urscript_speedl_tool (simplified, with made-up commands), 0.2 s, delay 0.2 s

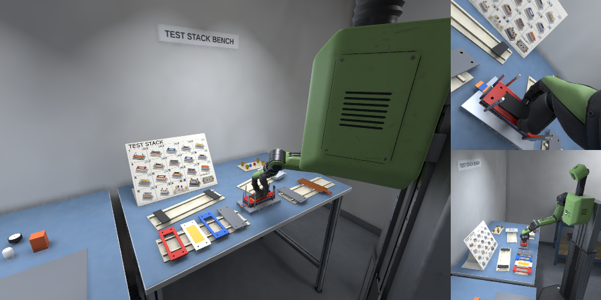R 172 494 840, 18 98 7, -54 4 84, 32, tips 15 24 124, 23 71 125, 7 71 125, -10 42 56. Base. Camera 559, 0 32 95, 100 -1 0

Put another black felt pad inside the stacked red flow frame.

speedl(in_tool([0.009, 0.008, -0.003, 0.00, 0.00, 0.00]), a=5)
rq_move(208)
set_thumb([0.000, 0.000, 0.000])
set_index([0.000, 0.000, 0.000])
set_middle([0.000, 0.000, 0.000])
set_ring([0.000, 0.000, 0.000])
set_base([0.000, 0.000, 0.00])
